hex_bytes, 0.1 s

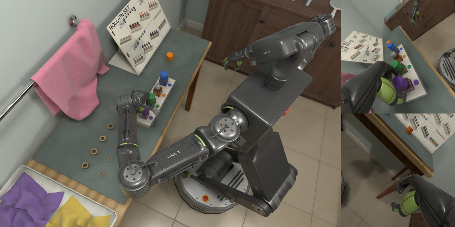R 434 1119 962, 0 100 0, -97 0 25, 33, tips 15 23 124, 23 71 125, 6 71 125, -10 41 66, -21 39 60. L -64 944 557, -1 100 -1, -31 -1 -95, 35, tips 15 -12 124, 15 -81 125, 6 -43 74, -10 -40 66, -21 -39 59. Base. Camera 1836, 5 87 49, 100 -6 0

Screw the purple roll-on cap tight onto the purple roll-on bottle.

800800800800800800A828008008008008008008008008008008008008008008008077F780B7F881E647A10800800800800800800800800800800800800800800800800800800
